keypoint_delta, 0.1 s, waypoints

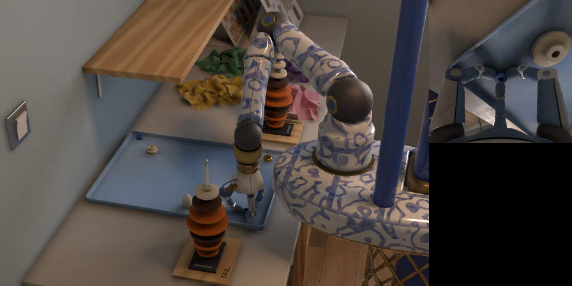R 80 1180 1499, 0 100 0, -20 0 98, 21, tips 0 -18 133, 16 10 133, -16 9 133. Base. Camera 1184, 0 54 84, 100 1 0

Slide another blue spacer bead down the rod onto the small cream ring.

R500500500499500508502500492t500504500i496497500m505498500 B500500500
